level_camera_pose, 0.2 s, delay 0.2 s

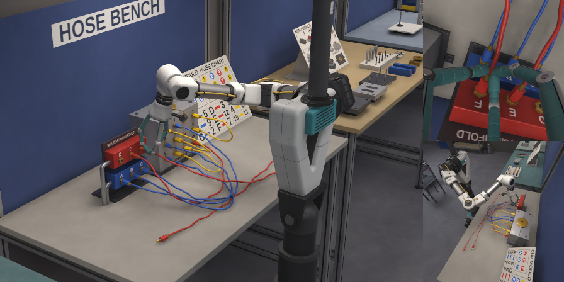R -214 1006 2191, -27 96 8, -65 -12 -75, 0, tips 0 -12 197, 2 0 198, -2 2 195. Base. Camera 1159, 0 40 92, 100 0 0
R447752798473596508435488425000t500500500i500500500m500500500 B500500500

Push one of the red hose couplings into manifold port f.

R449747797472596508435488425066t500534483i458477469m534479476
